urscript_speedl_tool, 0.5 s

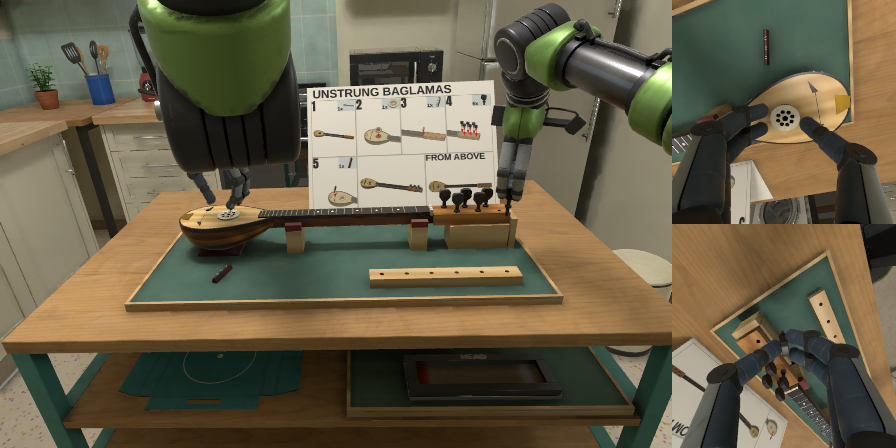R 278 269 656, -5 100 -4, -46 -6 -88, 4, tips 0 -10 144, 12 10 146, -12 11 146. L -219 284 711, 0 100 0, -92 0 39, 34, tips 0 26 145, 12 -25 146, -12 -25 147. Base. Camera 1289, -2 44 90, 100 5 0

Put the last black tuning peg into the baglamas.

speedl(in_tool([-0.014, -0.040, 0.001, -0.01, 0.02, -0.41]), a=5) # right
rq_move(255) # right
set_thumb([0.000, 0.000, 0.000]) # right
set_index([0.000, 0.000, 0.000]) # right
set_middle([0.000, 0.000, 0.000]) # right
speedl(in_tool([0.000, 0.000, 0.000, 0.00, 0.00, 0.00]), a=5) # left
rq_move(187) # left
set_thumb([0.000, 0.000, 0.000]) # left
set_index([0.000, 0.000, 0.000]) # left
set_middle([0.000, 0.000, 0.000]) # left
set_base([0.000, 0.000, 0.000])
